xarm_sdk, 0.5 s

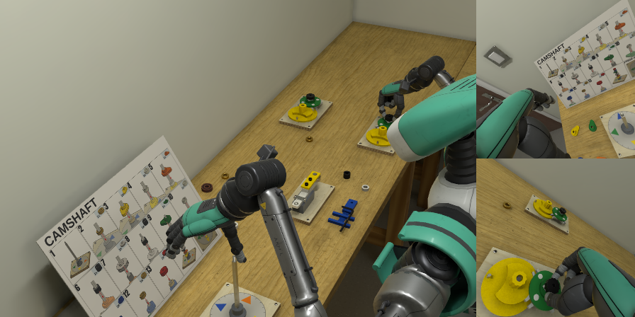R 441 -538 60, 1 -1 -100, 98 -21 1, 11, tips 14 28 125, 15 65 125, 6 44 70, -10 40 63, -21 40 57. L 408 432 303, 0 0 -100, -97 -26 0, 96, tips 15 12 123, 21 -106 124, 4 -106 125, -13 -107 122, -28 -104 102. Base. Camera -103 1050 1059, 47 -67 -57, -83 -55 -4
right.set_servo_cartesian([441.3, -537.9, 59.6, 179.5, 0.2, 77.9])
right.set_gripper_position(100)
right.move_thumb(14.0, 28.4, 125.1)
right.move_index(15.2, 65.3, 125.4)
right.move_middle(6.4, 44.0, 70.1)
right.move_ring(-10.0, 40.2, 63.1)
right.move_little(-21.4, 40.2, 56.7)
left.set_servo_cartesian([407.5, 432.4, 303.0, -179.9, -0.1, -75.0])
left.set_gripper_position(850)
left.move_thumb(15.1, 12.0, 123.1)
left.move_index(21.1, -105.7, 124.2)
left.move_middle(4.0, -106.2, 125.3)
left.move_ring(-12.5, -106.9, 121.5)
left.move_little(-28.1, -104.4, 102.2)
base.move(0.0, 0.0, 0.0)

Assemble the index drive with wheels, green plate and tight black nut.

right.set_servo_cartesian([441.4, -537.5, 59.4, 179.5, 0.2, 77.8])
right.set_gripper_position(109)
right.move_thumb(-1.5, 29.3, 125.1)
right.move_index(30.2, 64.5, 125.4)
right.move_middle(6.3, 44.0, 69.3)
right.move_little(-21.2, 40.2, 56.8)
left.set_servo_cartesian([407.6, 432.6, 302.8, -180.0, -0.2, -75.0])
